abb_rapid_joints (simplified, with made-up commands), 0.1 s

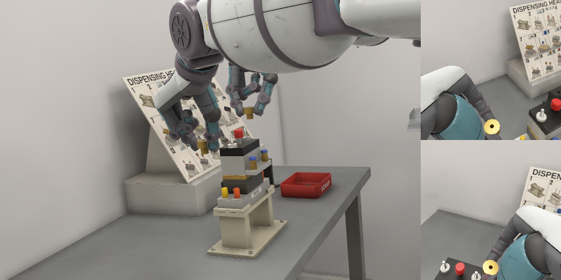R joints 136 16 -82 90 73 -67 78, 799 223 264, -7 40 -92, 99 16 -1, 8, tips 21 38 152, 24 77 154, 9 56 78. L joints 1 111 38 99 112 -45 29, 777 416 234, 2 -41 -91, -100 -3 -1, 8, tips 22 -38 153, 24 -77 154, 9 -55 79. Torso joints 279. Camera 199 1113 404, 61 -77 -18, -79 -60 -11
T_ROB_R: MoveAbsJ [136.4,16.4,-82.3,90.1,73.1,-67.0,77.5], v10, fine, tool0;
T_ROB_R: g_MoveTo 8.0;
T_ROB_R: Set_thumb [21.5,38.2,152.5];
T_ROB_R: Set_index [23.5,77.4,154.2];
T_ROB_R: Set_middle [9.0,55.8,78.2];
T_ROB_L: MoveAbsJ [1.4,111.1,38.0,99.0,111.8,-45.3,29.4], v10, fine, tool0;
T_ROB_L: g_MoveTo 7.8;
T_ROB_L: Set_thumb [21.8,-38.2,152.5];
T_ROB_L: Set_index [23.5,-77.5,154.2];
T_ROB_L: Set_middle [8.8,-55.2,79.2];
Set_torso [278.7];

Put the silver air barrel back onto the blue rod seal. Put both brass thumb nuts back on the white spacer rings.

T_ROB_R: MoveAbsJ [136.7,13.9,-82.2,88.4,72.3,-67.4,78.1], v200, fine, tool0;
T_ROB_R: g_MoveTo 0.0;
T_ROB_R: Set_thumb [22.5,48.7,149.9];
T_ROB_R: Set_index [25.4,67.3,151.5];
T_ROB_R: Set_middle [9.0,55.8,78.1];
T_ROB_L: MoveAbsJ [4.3,115.1,37.2,101.8,108.9,-44.8,40.2], v300, fine, tool0;
T_ROB_L: g_MoveTo 0.0;
T_ROB_L: Set_thumb [22.7,-48.1,149.9];
T_ROB_L: Set_index [24.8,-66.9,151.3];
T_ROB_L: Set_middle [8.8,-54.8,79.4];
